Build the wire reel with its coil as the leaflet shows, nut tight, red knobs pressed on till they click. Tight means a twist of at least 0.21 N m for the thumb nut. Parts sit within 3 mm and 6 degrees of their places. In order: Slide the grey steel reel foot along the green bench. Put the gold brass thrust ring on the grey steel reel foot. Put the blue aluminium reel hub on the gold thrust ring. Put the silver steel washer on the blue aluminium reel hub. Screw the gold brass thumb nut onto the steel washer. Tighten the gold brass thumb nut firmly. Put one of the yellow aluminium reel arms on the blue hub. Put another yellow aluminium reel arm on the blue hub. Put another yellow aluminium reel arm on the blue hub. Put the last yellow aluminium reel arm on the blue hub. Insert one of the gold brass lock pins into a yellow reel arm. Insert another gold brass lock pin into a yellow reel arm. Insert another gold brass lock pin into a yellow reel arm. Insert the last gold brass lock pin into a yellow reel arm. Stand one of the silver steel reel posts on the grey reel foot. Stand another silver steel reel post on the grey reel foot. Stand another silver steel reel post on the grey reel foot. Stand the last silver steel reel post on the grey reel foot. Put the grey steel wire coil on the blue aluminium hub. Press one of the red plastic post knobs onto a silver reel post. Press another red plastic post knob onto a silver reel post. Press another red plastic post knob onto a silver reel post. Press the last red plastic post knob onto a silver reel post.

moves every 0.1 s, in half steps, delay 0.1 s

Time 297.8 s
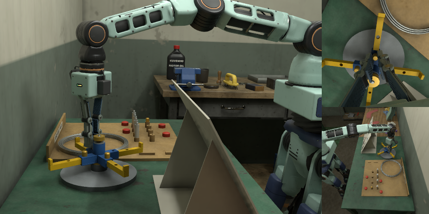C512 R456576499500600500550500586013e532488539

R500504500
R500506500
R500506500
hold
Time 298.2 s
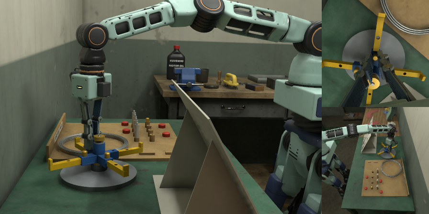C512 R456577499500600500550501586013e532488539

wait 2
R501502498501500498515
R501500498501500498509
R500500500
hold
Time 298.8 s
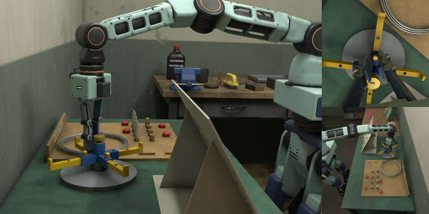C512 R456577498500600500550500586021e532489538

hold
hold
hold
R500492500
R500484500
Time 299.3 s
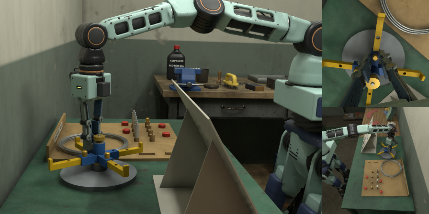C512 R456577499500600500550500586022e532489538

R501472498
R503464499
R503460503500498500500
R506460513500496500504
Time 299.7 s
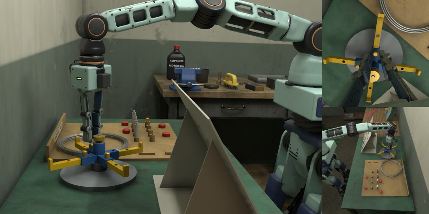C512 R456570499500600500550500587022e533486538

R511466529500494500500
R518476546500490500500
R522484560500486500500
R524488565500484500500e512458570
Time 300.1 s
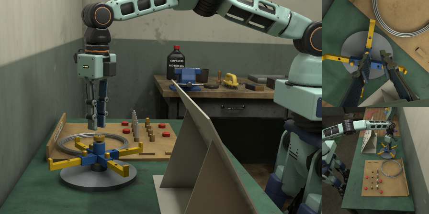C512 R459564506499600500545500590026e534477546

R525492568501482498500
R525492568501482498500
R524492565499484497500
R525492568498484499500
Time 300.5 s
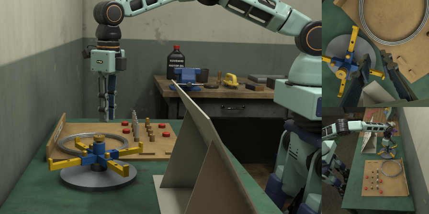C512 R464562521500600500532500595026e538468560

R524496572500484500500
R523498569501484498500
R521502569501484498500e519490551
R519504568501484498500
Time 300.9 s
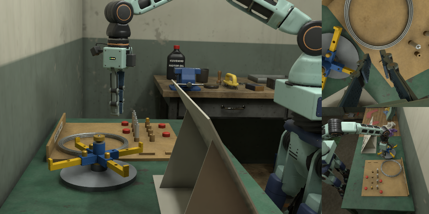C512 R470561536500600500520500598026e543461572

R521504569500484500500
R520504570500484500500
R522504571501484498500
R520504570501484498500e524496546
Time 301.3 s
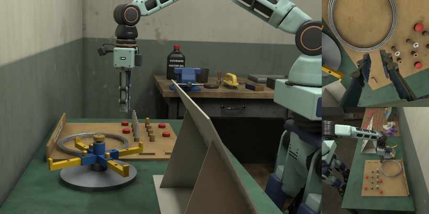C512 R474562551500600500508500600026e548459582

R521504569500484500500
R522504571500484500500
R523504569501484498500
R519506568501484498500
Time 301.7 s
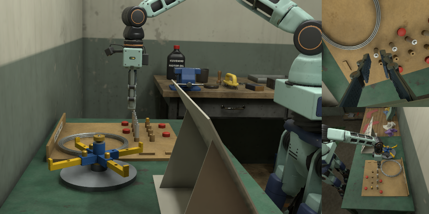C512 R479563566500600500496500600026e554457592

R518506570500484500500e527504539
R521504569502484501500
R523504569502484501500
R521504569501484498500
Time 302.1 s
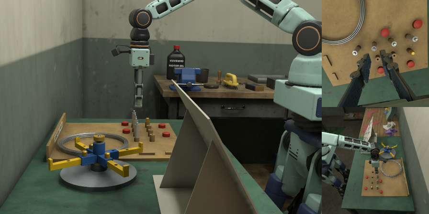C512 R483564581500600500484500599026e560457600

R522506571501484498500e527508539
R523506569500486500500
R522508567500486500500
R519512562500486500500
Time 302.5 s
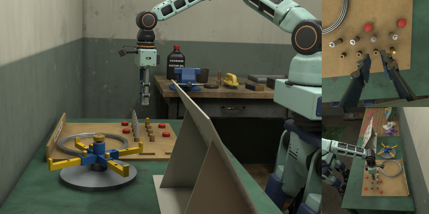C512 R488565596500600500472500596026e566458608

R514522551500490500500
R507530541
R504534531
R503530522e498522512
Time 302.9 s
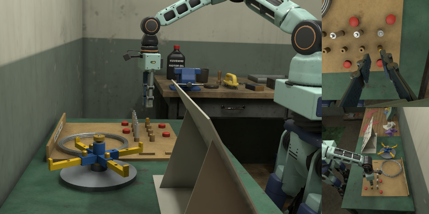C512 R491570607500600500467500594026e570461613

R501524515
R501516511
R501508504
hold
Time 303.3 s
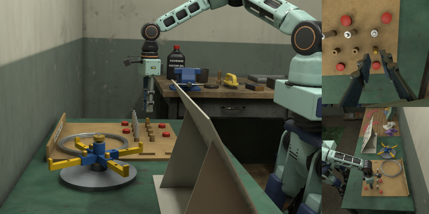C512 R491575610500600500467500594026e569465615

hold
hold
R500504500500498500500
R500508500
R500514500
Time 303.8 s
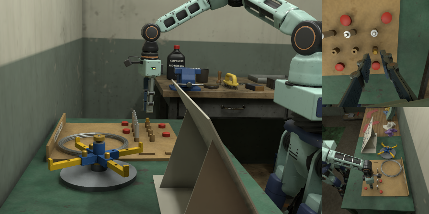C512 R491576610500600500466500594026e569465615

R500518500500500500503
R500524500500500500503
R500526500500500500496
R500524500
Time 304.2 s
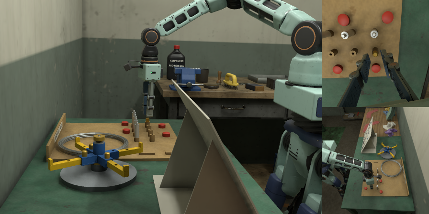C512 R491579610500600500466500594029e568467616

R500520500
R499516502
R499512502
hold
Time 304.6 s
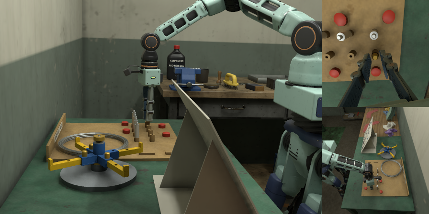C512 R491584610500600500466500594024e567469616

R501502498500500500503
R503500499500500500483
hold
hold
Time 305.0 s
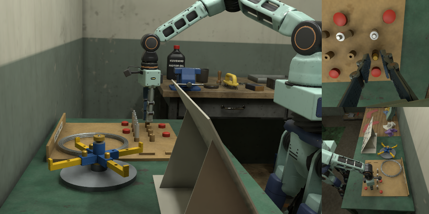C512 R491585610500600500466500594025e567470616

hold
hold
hold
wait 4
R500492500
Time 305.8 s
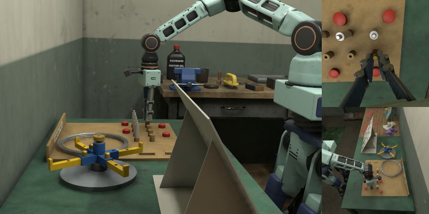C512 R491585610500600500466500594013e567470616

R500484500e504496501
R500476500
R498472499
R499464497
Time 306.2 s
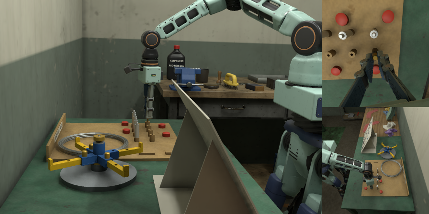C512 R491581610500600500466500594013e568468616

R498460493
R497460478
R496462463e498478487
R494466449
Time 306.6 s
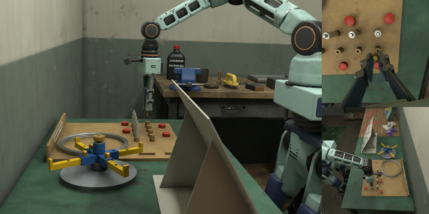C512 R491573607500600500466500594013e569463614

R492468444
R492468438
R490468435e488482475
R489478435
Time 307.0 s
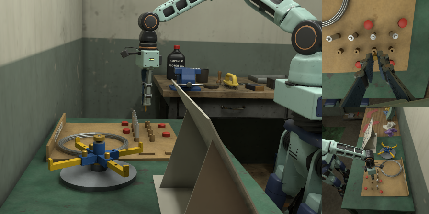C512 R489565594500600500466500594013e568458609

R489488433
R488494430
R487498428e474500472
R487500428
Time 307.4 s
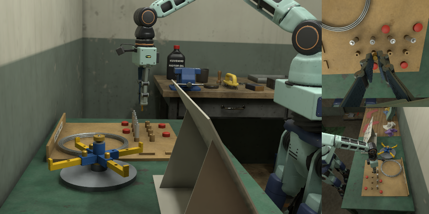C512 R486563579500600500466500594013e564455603

R487500428
R488500430e475504468
R488500430
R486500430
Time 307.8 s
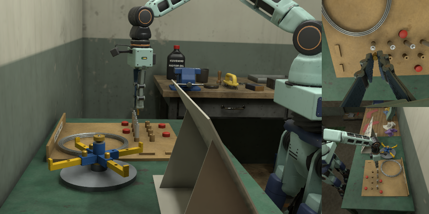C512 R484563564500600500466500594013e558456596

R486498430e474508466
R487500428
R488502430
R488502430
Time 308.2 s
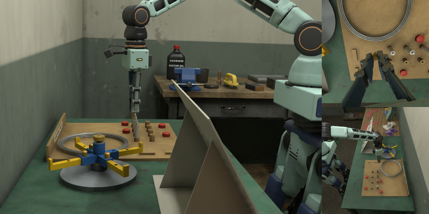C512 R481563548500600500466500594013e552457588

R487500428e473512461
R487498428
R486498430
R487500432
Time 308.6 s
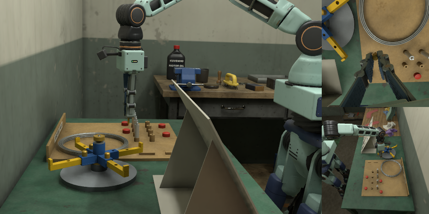C512 R478563532500600500466500594013e546460579

R486500430
R486500430e478520454
R488500430
R488500430
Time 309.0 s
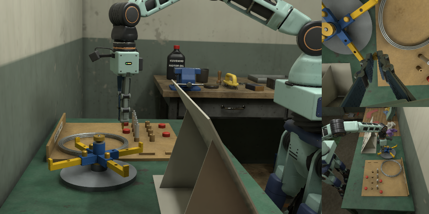C512 R475563517501600500466500594013e542463568

R488500430
R487502432
R489504439e484526454
R492512455
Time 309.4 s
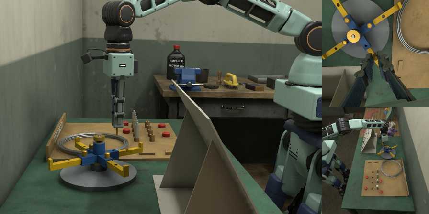C512 R472563502501600500466500594013e538467557

R493518472
R494522485
R498524493
R501522498
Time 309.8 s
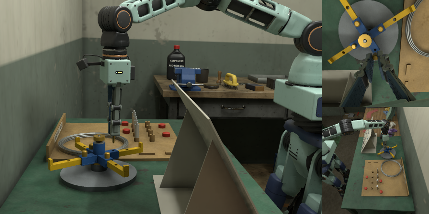C512 R471567496500600500466500594013e536472551

R500518500
hold
R500502500
hold
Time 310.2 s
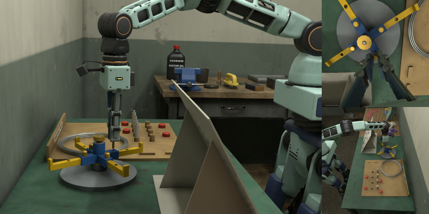C512 R471570496500600500466500594013e535474551

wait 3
R497502501
R497504501
R500504500
R502504501
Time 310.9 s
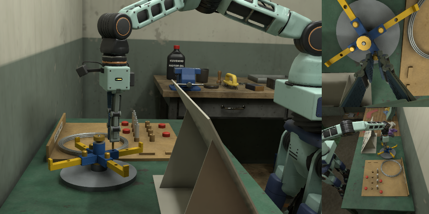C512 R471571497500600500466500594013e535474551

R502506501
R500506500
R500506500
R500506500
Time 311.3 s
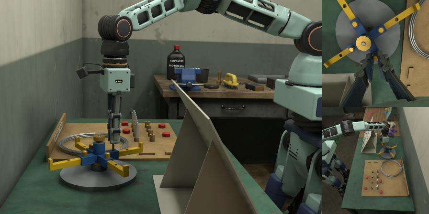C512 R471572496500600500466500594013e535475551

R500506500
R500506500
R500506500
R500508500
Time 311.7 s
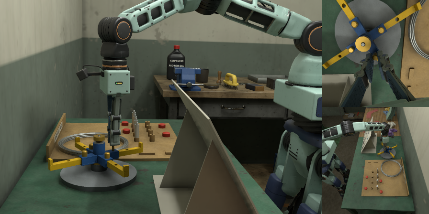C512 R471573497500600500466500594013e535475551

R500510500
R500510500
R502510501
R502508501
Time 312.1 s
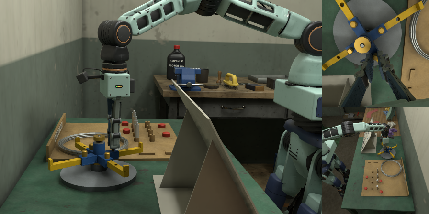C512 R471575497500600500466500594013e534476551

R500506500
R500506500
R500506500
R500506500
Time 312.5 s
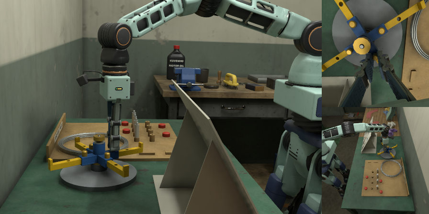C512 R471577497500600500466500594013e534477551

R500508500
hold
hold
R500504500
R500502500501500498514
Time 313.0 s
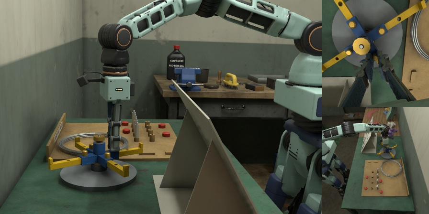C512 R471577497500600500466500594013e534477551

R500502500501500498503
R501500498500500500509
hold
hold
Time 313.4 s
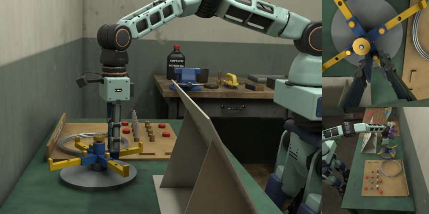C512 R471577496500600500466500594021e534477550

hold
R500492500
R500484500
R500474500
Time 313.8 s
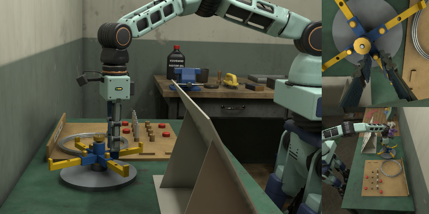C512 R471576496500600500466500594022e534477550

R499468502e504488506
R502464507
R505466516
R508472532499500504500
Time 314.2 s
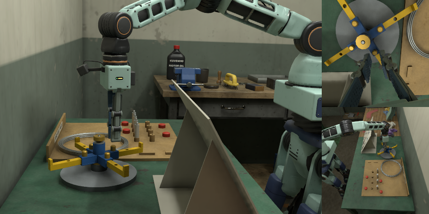C512 R471569497500600500466500594023e535474552

R513482549498500506504
R516490563498498506500
R518496565499498504500e521468562
R520498566499498504500
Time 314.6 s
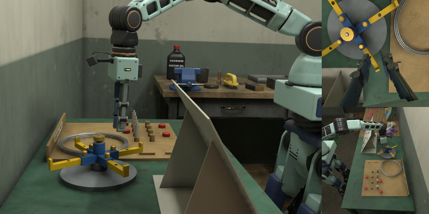C512 R474566509496600499465500594026e539465561

R521498569498498506500
R520496566498498506500
R518496565499500504500e531478553
R518498565499500504500
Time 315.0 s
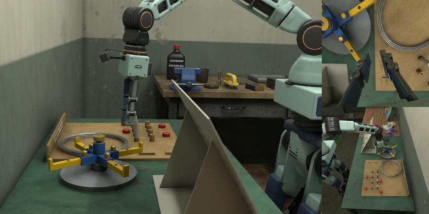C512 R479565523491600497464500593027e546458574

R518498565498498506500
R520498566498498506500
R520498566498498506504
R518498565498498506500e539488547
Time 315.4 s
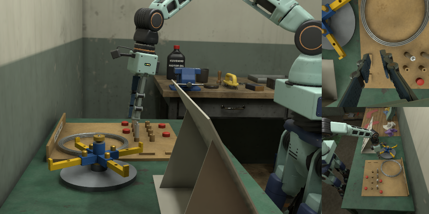C512 R482564536487599495463500593027e553453584

R516500565496498505500
R512508563496498505497
R508516564498498506500
R503520558498498506500
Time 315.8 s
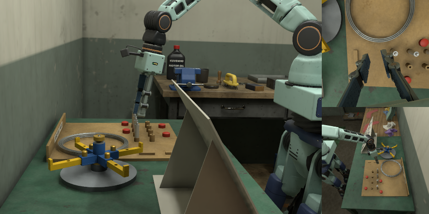C512 R486565552482598493461500592028e562450595

R500522549498496506500
R499520540498498506500
R500516532498498506500
R502512526
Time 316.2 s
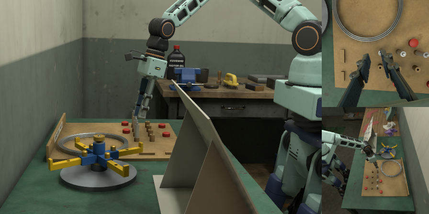C512 R486570562478597490460500592028e566452601

R502510520
R499504508499500502500
hold
R500500500500500500500
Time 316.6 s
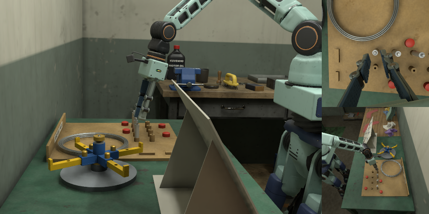C512 R486571565477597490459500591028e567453604

hold
hold
R500504500e498506506
R498510499
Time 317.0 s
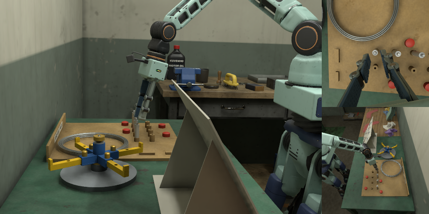C512 R486571565477597490459500591028e567453604

R496516499
R497520497500500500503
R496526499500500500503
R494528498500500500503
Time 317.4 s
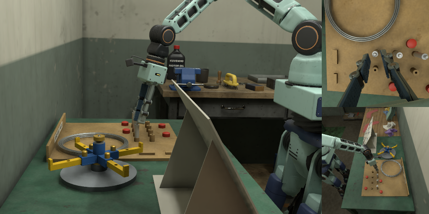C512 R485575565477597490459500591031e565455604

R494526498500500500495
R495522496
R497518497
R498512499
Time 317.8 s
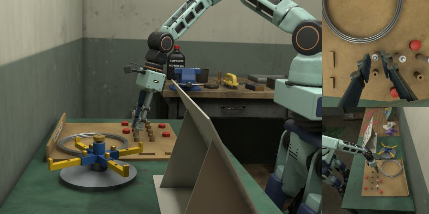C512 R484581564477597489459500591026e562458603

hold
hold
R500500500500500500481
hold
